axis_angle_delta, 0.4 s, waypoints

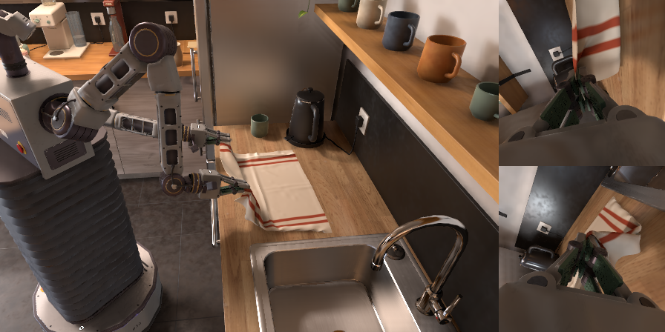R 323 -688 132, 77 -57 -28, -39 -8 -92, 2. L 540 -419 96, 69 -70 -20, -14 14 -98, 2. Camera -359 -1255 898, 62 49 -61, 63 -78 1

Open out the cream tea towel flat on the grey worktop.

right position: -4.0 4.4 -4.8; rotation: -0.59 0.74 0.33 2.3; gripper: 0.0
left position: -2.7 2.4 -4.4; rotation: 0.33 0.28 0.90 4.5; gripper: 0.0
